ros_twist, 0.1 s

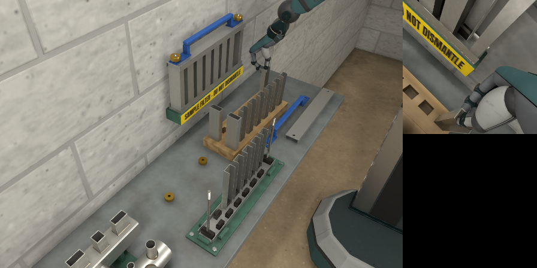R 186 -618 152, 5 26 -96, 4 -96 -26, 0, tips 14 34 125, 20 46 119, 5 45 116. Base. Camera 1240 -165 844, -61 -42 -67, -57 82 0

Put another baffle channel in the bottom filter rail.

twist: {linear: {x: -0.001, y: -0.001, z: 0.005}, angular: {x: 0.00, y: 0.00, z: 0.00}}
gripper: {position: 0.000}
thumb: {thumb_x: 0.000, thumb_y: 0.000, thumb_z: 0.000}
index: {index_x: 0.000, index_y: 0.000, index_z: 0.000}
middle: {middle_x: 0.000, middle_y: 0.000, middle_z: 0.000}
cmd_vel: {linear: {x: 0.000, y: 0.000}, angular: {z: 0.00}}
